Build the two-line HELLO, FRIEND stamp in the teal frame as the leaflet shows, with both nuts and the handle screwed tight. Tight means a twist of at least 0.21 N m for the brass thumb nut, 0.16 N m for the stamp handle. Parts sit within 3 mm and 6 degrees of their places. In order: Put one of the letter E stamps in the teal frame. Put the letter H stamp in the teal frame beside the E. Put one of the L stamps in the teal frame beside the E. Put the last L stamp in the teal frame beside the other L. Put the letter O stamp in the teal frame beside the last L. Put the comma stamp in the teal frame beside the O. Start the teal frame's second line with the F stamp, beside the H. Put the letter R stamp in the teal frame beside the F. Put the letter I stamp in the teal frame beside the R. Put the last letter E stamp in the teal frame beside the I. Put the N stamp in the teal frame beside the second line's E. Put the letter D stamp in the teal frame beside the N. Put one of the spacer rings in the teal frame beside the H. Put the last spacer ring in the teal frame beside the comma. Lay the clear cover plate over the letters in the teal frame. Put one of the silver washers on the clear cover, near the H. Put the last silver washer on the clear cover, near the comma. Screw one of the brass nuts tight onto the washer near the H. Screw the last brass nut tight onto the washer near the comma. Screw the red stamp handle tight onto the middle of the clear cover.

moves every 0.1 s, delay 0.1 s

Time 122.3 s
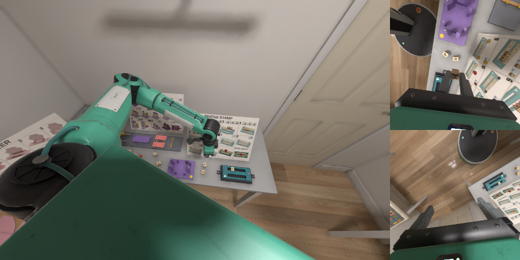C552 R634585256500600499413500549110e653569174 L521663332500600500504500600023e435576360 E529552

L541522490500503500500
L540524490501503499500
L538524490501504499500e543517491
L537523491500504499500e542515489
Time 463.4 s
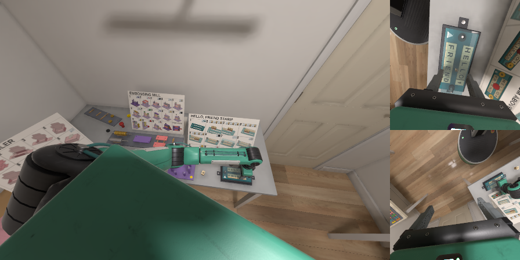C552 R634586256500600499413500549110e652570174 L570694318500600501514499599057e477636317 E529552

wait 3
L499500499
L499501499
L499502499
L499502499
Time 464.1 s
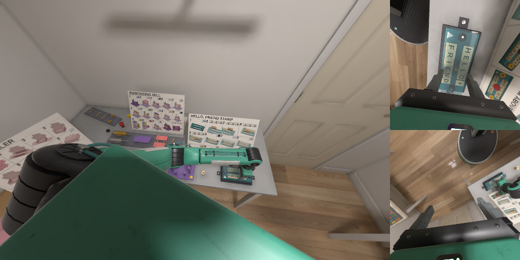C552 R634586256500600499413500549110e652570174 L570695318500600501513499599057e476636317 E529552

L499502499
L499503500
L499503500
L499502500
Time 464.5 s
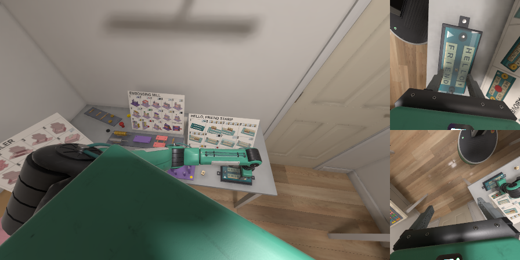C552 R634586256500600499413500549110e652570174 L570697318500600501513499599057e477636317 E529552

L499501500
hold
hold
hold
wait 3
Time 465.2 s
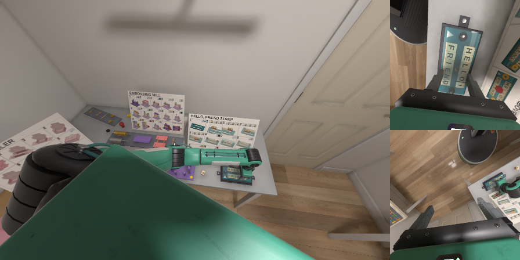C552 R634586256500600499413500549110e652570174 L570697318499600501513499599057e477636316 E529552

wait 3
L498501500500500500514
L498501500500500500511
hold
hold
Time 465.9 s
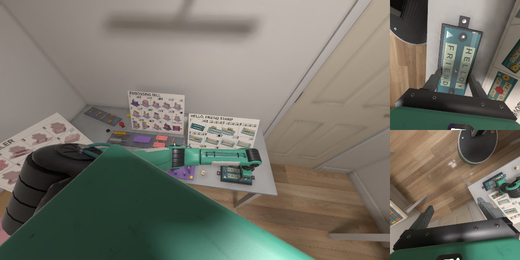C552 R634586256500600499413500549110e652570174 L570698318499600500513500599068e477636316 E529552

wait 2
L498490499
L497481499
L496470500
L492464501500499500500
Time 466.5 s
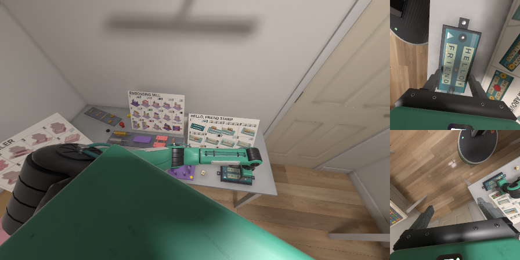C552 R634586256500600499413500549110e652570174 L569693318499600501514499599068e476635318 E529552

L480465505500497500500e483495514
L466471509500495500462e471497515
L456476512500494500500
L452479512500494500500
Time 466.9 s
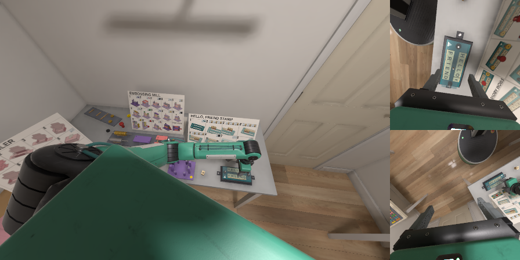C552 R633586256500600499413500549110e652570174 L562680320500600501510499600058e468634323 E529552

L451481511500493500500
L451481508500493500500
L451481508500493501500
L451482508499494501500
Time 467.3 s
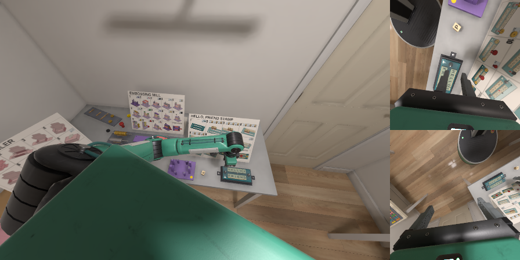C552 R634586256500600499413500549110e653569173 L543672325500600501500499600030e450634326 E529552

L451484509499494500500e455483514
L451486509500493500500e453479514
L452488510500492500500
L452490509499492501500
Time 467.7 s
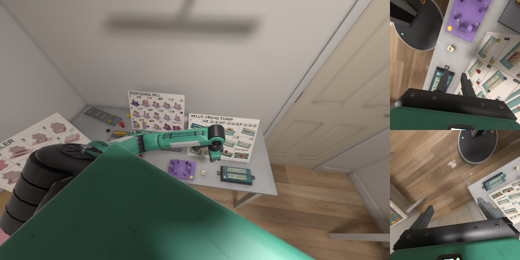C552 R634586256500600499413500549110e653569174 L522665329500600501490499600030e431628330 E529552

L452491510500492501500
L451492511500492500500
L450494514500492500500
L449496515500492500500
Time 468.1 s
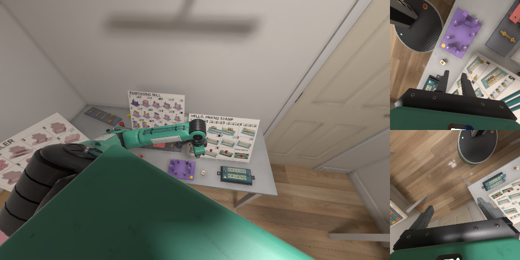C552 R634586256500600499413500549110e653569173 L503661333500600501479499598030e410622329 E529552

L449498515500492500500
L449498514500492500500
L449497513500492500500
L450496513500491500500
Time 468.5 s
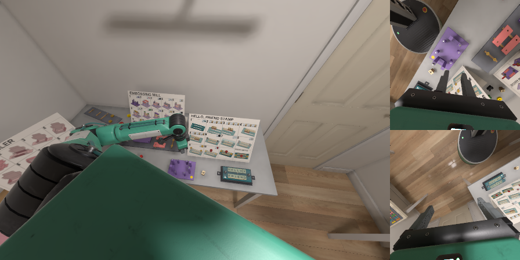C552 R634586256500600499413500549110e653569173 L482660340500600501467499594030e389609324 E529552

L450496513500491500500
L450496512500492501500
L450498512500492501500
L450499512500492500500
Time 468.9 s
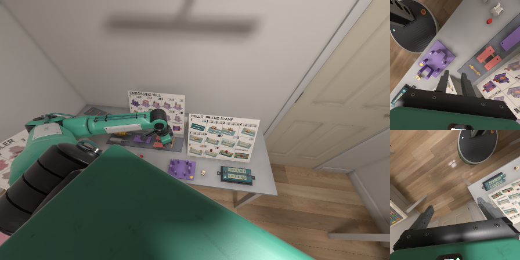C552 R634586256500600499413500549110e653570174 L461658346500600501456499590030e372589319 E529552

L451499513500492500500
L452499513500492500500
L451500512500492500500
L449502511500492500500
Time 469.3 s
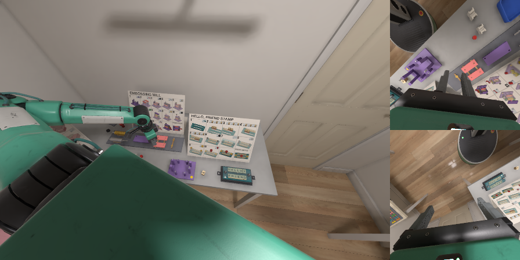C552 R634586256500600499413500549110e653570174 L440658352500600501445499584030e364563316 E529552

L449502512500492500500
L449501513500492500500
L450500512500491500500
L451500511500491500500
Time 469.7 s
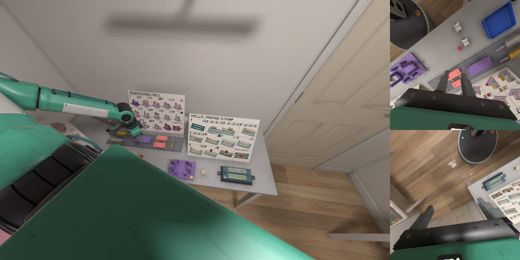C552 R634586257500600499413500549110e653570174 L419659358500600500436499577030e364542315 E529552

L451500510500492500500
L451499510500492500500
L451500509500492500500
L451502510500492500500
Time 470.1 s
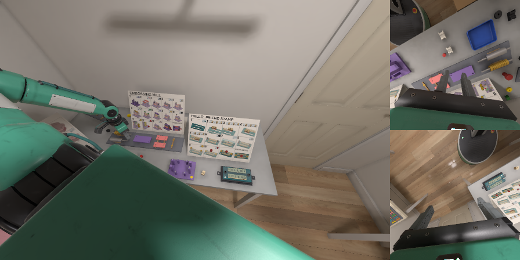C552 R634586256500600499413500549110e653570174 L398660363500600500426500568030e366533313 E529552

L451502509501492500500
L451501508500492501500
L451499509500492501500
L451499510500492500500
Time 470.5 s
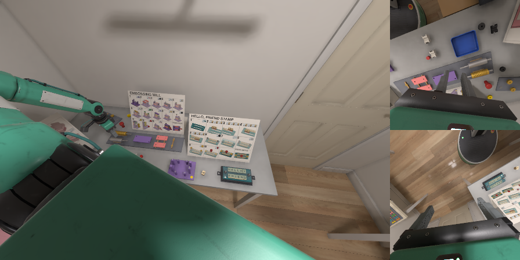C552 R634586256500600499413500549110e653570174 L377660367500600500419500559030e365532311 E529552

L452500511500492500500
L454501511500492500500
L460502511501493501500
L466501509501494501500
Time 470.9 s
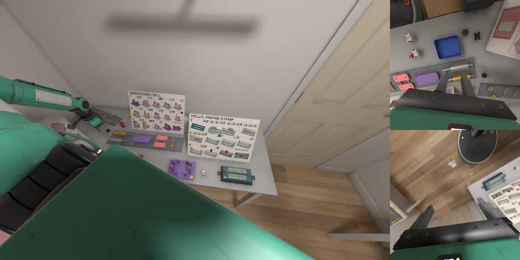C552 R634586257500600499413500549110e654570174 L357661372500600500413501549030e363537310 E529552

L474500505500496501500
L482498503500497500500
L491498501
hold
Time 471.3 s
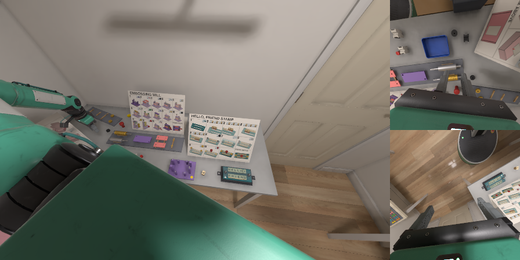C552 R634586257500600499413500549110e654570174 L345661376500600500409500542030e363542311 E529552

hold
hold
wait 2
L501499498
L502499498
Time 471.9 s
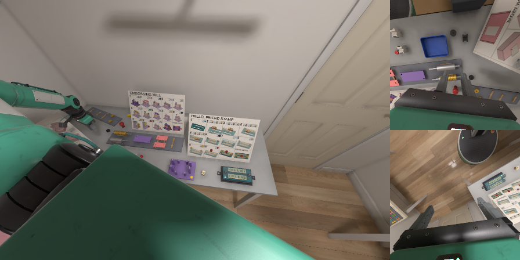C552 R634586257500600499413500549110e654570174 L345661376500600500409500542030e362542311 E529552

hold
hold
hold
B501502500
B506508500
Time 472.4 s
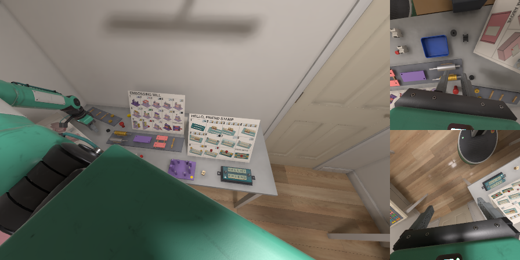C552 R634586257500600499413500549110e654570174 L345661376500600500409500542030e362542311 E529552

L500499499 B513517500
B519526500
B525535500
B530542500
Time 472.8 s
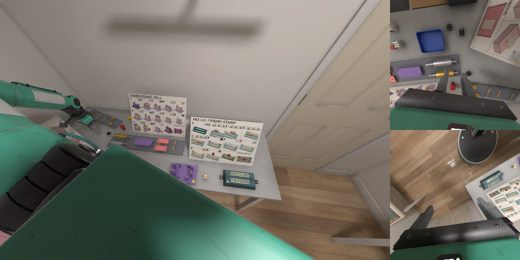C551 R634586257500600500413500549110e654570173 L345661377500600501409500542030e363542310 E529552

B534547500
B537551501
B539554501
B539555500
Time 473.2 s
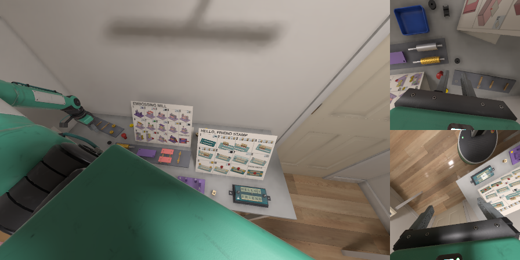C552 R634586257500600499413500549110e655570171 L345661376500600500409500542030e364542308 E529552

B539555500
B538553500
B535549501
B531543500
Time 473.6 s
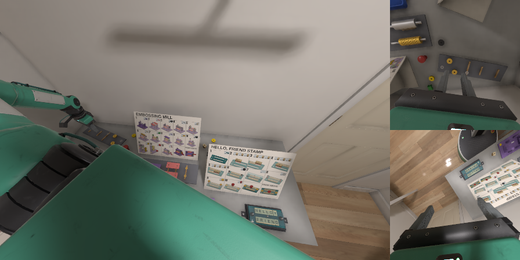C552 R634586256500600499413501549110e655570170 L345662376500600500409500542030e364542307 E529552

B527536500
B521528500
B514520501
B508511500
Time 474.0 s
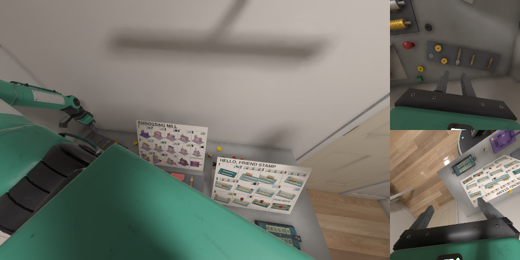C552 R635586256500600499413501549110e654569170 L346662375500600500409500542030e364541308 E529552

hold
hold
hold
hold
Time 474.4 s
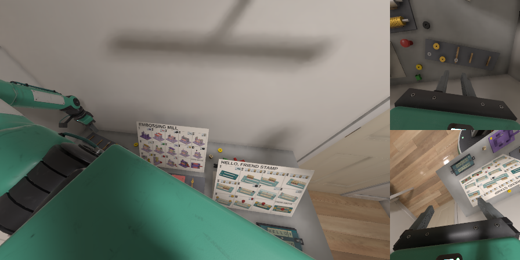C552 R634586256500600499413500549110e653569173 L345661376500600500409500542030e362541311 E529552

hold
L499508501
L500516500
L501526500
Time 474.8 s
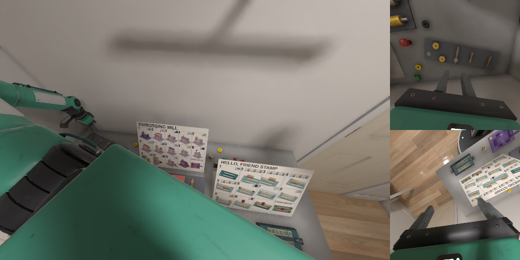C552 R634586257500600499413500549110e654570174 L345664376500600500409500542030e362543311 E529552

L501532502
L501539502
L500542502
L500538502
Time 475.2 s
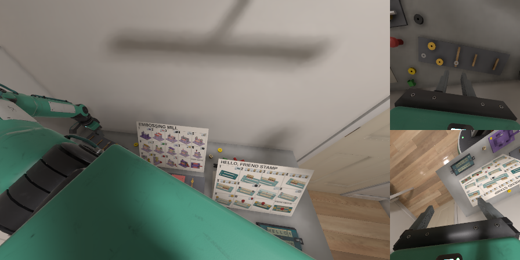C552 R634586257500600499413500549110e653570174 L345679377500600500409500542030e363555314 E529552

L499530502
L498522501
L498516499
L499512499
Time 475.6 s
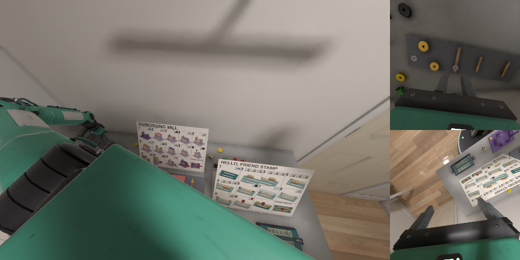C552 R634586256500600499413500549110e654570174 L345691378500600500409500542030e365570315 E529552

L500511499
L501510499
L501507499
L501504499
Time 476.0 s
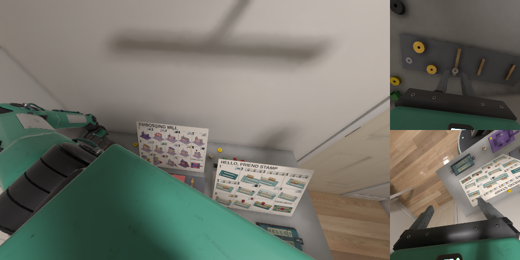C552 R634586256500600499413500549110e654570174 L344696378500600500409500542030e366575316 E529552

L501502499
hold
hold
hold
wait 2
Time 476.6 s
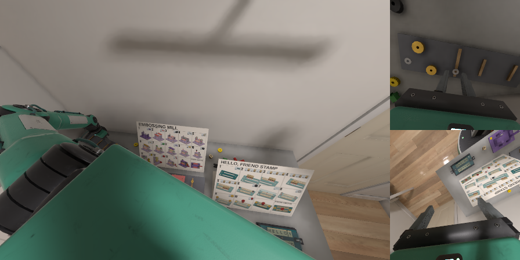C552 R634586257500600499413500549110e654570174 L345698378500600500409500542030e367577316 E529552

L500500499500500500496
L500501499
L500503499
L500505499
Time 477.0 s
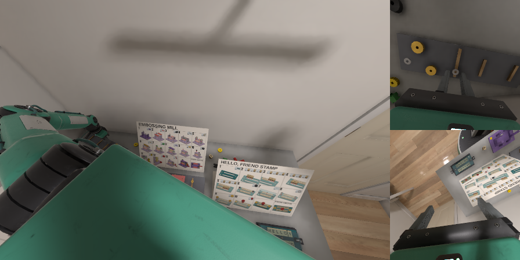C552 R634586257500600499413500549110e654570174 L345698378500600500409500542026e367577316 E529552

L500507498
L499507498
L499505499
L500504499
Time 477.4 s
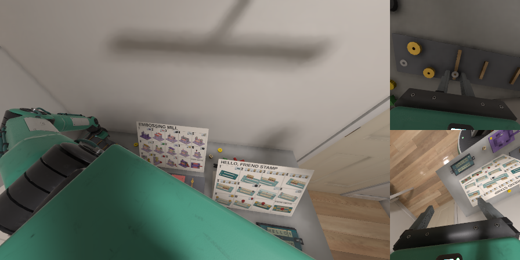C552 R634586257500600499413500549110e654570174 L344701378500600500409500542026e368581316 E529552

L500504500
L500503500
hold
hold
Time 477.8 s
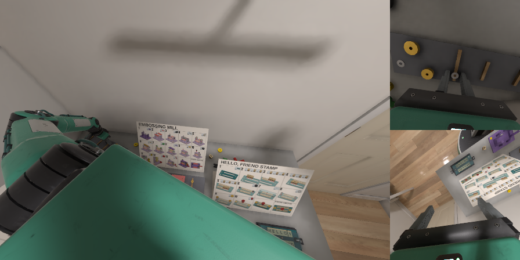C552 R634586256500600499413500549110e654570174 L344703378500600500409500542026e369583316 E529552

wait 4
L500498498500500500474
hold
hold
hold
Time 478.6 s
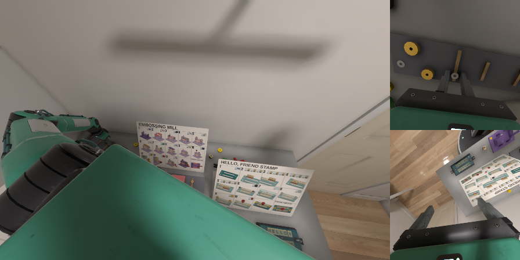C552 R634586256500600499413500549110e654570174 L344703378500600500409500542026e369583316 E529552

hold
hold
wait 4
L500495499
L500491498
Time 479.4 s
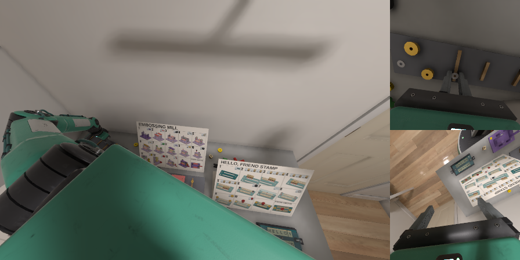C552 R634586256500600499413500549110e654570174 L344703378500600500409500542017e369583316 E529552

L500485498
L501482498
L501479498
L501478497
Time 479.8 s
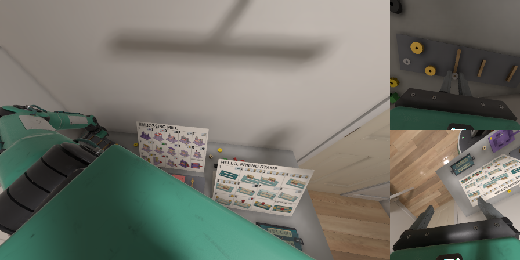C552 R634586256500600499413500549110e654570174 L345697378500600500409500542017e367577316 E529552

L501479497
L502483496
L502487497
L501491498
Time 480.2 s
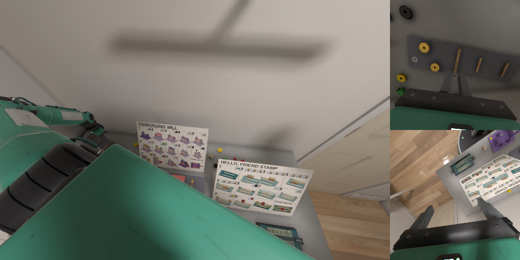C552 R634586257500600499413500549110e654570174 L345689377500600500409500542017e365568315 E529552

L500495499
L500498499
hold
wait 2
L500492499
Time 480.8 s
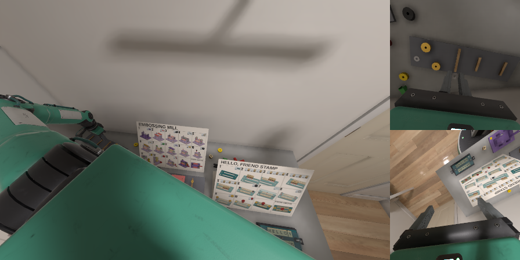C552 R634586257500600499413500549110e654570174 L345688377500600500409500542017e364566315 E529552

L501484498
L502475497500504500500
L503470495500509500500
L503468492500513500500
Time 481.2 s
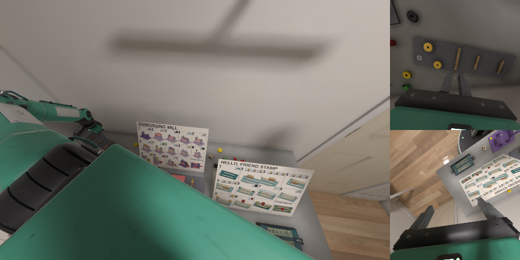C552 R634586256500600499413501549110e654570174 L345682377500600500410500544017e363561314 E529552

L503470490500514500500
L505472490500515500500
L506475491500515499500
L505479493500513499500
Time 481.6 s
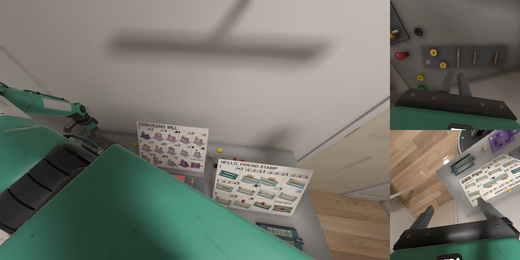C552 R634586257500600499413500549110e654570174 L347670373500600500421499561017e363546312 E529552

L504482494500511500500
L503485495500508500500
L503489496500506500500
L502494497
